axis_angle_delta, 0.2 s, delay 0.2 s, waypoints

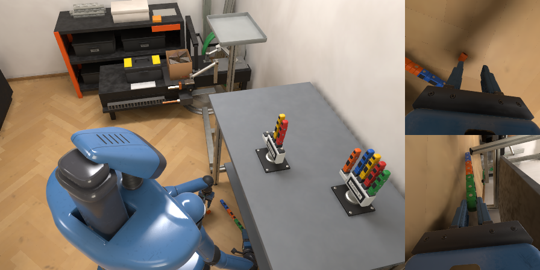R 462 -354 70, 80 56 -19, 15 12 98, 22. L 493 -46 85, -13 -2 -99, -14 99 0, 42. Base. Camera -364 -560 1770, 59 37 -72, 54 -84 1

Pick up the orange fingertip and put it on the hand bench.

right position: -0.1 0.0 0.0; rotation: 0.99 -0.13 0.02 0.6; gripper: 0.0
left position: -0.3 -2.8 -1.7; rotation: -0.01 -0.40 -0.92 20.2
base: 0.0 0.0 0.0
